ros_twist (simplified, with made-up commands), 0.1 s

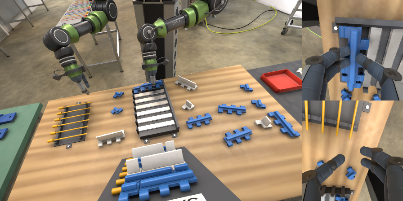R 458 -182 122, -6 -7 -100, -68 -73 9, 27, tips 0 -22 145, 12 21 146, -12 21 146. L 281 100 73, -7 -4 -100, 88 46 -8, 6, tips 0 13 145, 12 -11 146, -12 -10 146. Base. Camera 778 328 576, -57 -29 -77, -35 93 -10

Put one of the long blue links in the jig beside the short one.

right_twist: {linear: {x: 0.000, y: 0.000, z: 0.000}, angular: {x: 0.00, y: 0.00, z: 0.00}}
right_gripper: {position: 0.026}
right_thumb: {thumb_x: 0.000, thumb_y: 0.000, thumb_z: 0.000}
right_index: {index_x: 0.000, index_y: 0.000, index_z: 0.000}
right_middle: {middle_x: 0.000, middle_y: 0.000, middle_z: 0.000}
left_twist: {linear: {x: 0.000, y: 0.001, z: -0.005}, angular: {x: -0.01, y: 0.00, z: -0.04}}
left_gripper: {position: 0.000}
left_thumb: {thumb_x: 0.000, thumb_y: 0.000, thumb_z: 0.000}
left_index: {index_x: 0.000, index_y: 0.000, index_z: 0.000}
left_middle: {middle_x: 0.000, middle_y: 0.000, middle_z: 0.000}
cmd_vel: {linear: {x: 0.000, y: 0.000}, angular: {z: 0.00}}
